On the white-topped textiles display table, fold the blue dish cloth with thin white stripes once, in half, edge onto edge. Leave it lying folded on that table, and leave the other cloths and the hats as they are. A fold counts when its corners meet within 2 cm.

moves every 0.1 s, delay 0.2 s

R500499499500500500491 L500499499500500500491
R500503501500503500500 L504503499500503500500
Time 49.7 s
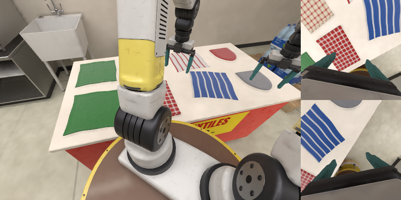C549 R641612375500600500585500447110e599506307 L533606398500600500585500447110e496489334

R499509505500507500475 L511509499500507500475
R499515509500512500500 L518515500500512500500
R500519512500515500479 L524520501500515500474
R500522512500517500500 L526523501500517500500
R500522512501518500484 L526524500501518500485
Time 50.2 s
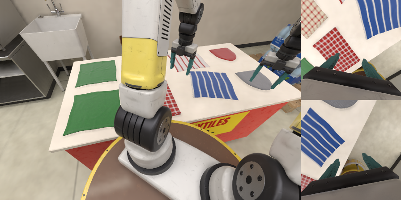C549 R641619379500600499575500434070e599511313 L540613399500600500575500434069e501492340

R499522512501517499500 L525524500501517499500
R499522511500517499485 L525524500500517499485
R500523511500518500500 L524525501500518500500
R500524511501518500487 L524526500500518500487
R500523510501517500500 L524527500501517499500
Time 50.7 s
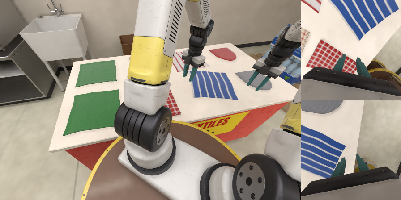C549 R641632386500600499549500413039e599519322 L554627399499600499549500413039e510500351

R499523509500517500500 L522527499501517499500
R499524509500517500500 L521528500500517500500
R500524508500517500500 L520529501500517500500
R500524508501517500500 L519530500500517499500
R499524507501518499500 L517530500501518499500
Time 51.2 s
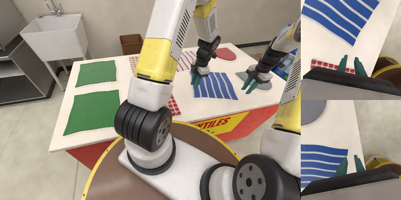C549 R641645392500600499518499402026e599530331 L567643400499600499518500402026e520511361

R500521505500516499500 L514526500501516500500
R499517503500512500500 L510521499500512500500
R500511501501507500500 L506513500500507499500
L501505500
hold
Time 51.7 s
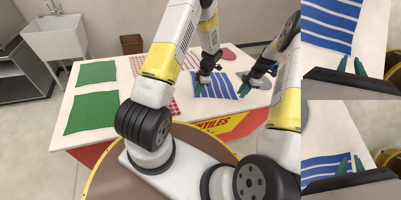C549 R641656395500600500492500400026e598537336 L574656400500600499492499400026e527520367

R499499499500500500500
L500499499
hold
R500499499
hold
R500498498 L499499498
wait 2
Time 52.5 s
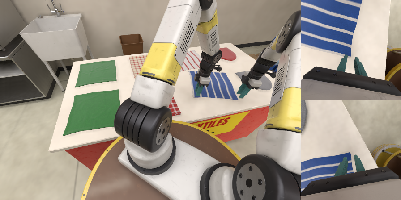C549 R641656394500600500492500400026e598537336 L574656400500600500492500400026e527520367

hold
R499509505 L499508505
R500518510 L499518510
R500521507 L500521508
R500517502 L500518503
R499512500 L500512500
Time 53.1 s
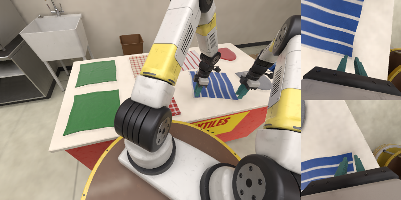C549 R642661397500600500492500400026e599544338 L574661403500600499492499400026e528525370

R499508500 L500507500
R499504499 L500504499
hold
hold
hold
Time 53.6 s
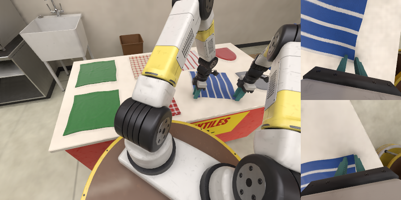C549 R641666398500600500492500400026e599546339 L574666403500600500492500400026e530528372

hold
R500501499 L499502499
R500502499
R499502499500500500490 L500503499500500500490
R499502499500500500490 L500503499500500500490
R500501500500500500490 L499503500500500500490
L500502501
R499502500500500500492 L499502500500500500492
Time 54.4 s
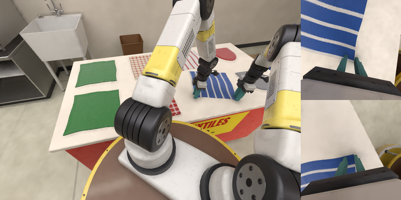C549 R642666398500600500492500400016e599547339 L574666404500600500492500400017e530528372

R499502501 L499503500
R499502501500500500492 L499503500500500500492
R499501501500500500493 L499503500499500500495
R499501500500500500495
R500502500 L499502500
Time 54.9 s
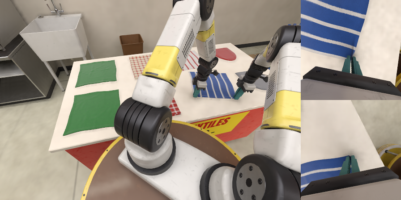C549 R642666399500600500492500400006e599547340 L574666404500600500492500400003e530529372

R500502500 L499502501
hold
hold
hold
R500492495 L499493495
R499481489 L499482489
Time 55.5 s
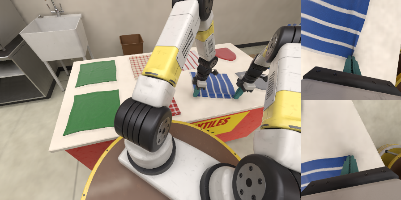C549 R642666399500600500492500400002e599548340 L574666405500600500492500400003e530529373

R499469479 L499470479
R499464470 L498464470
R499466463 L497466463
R498471459 L497472459
R497477456 L497478456
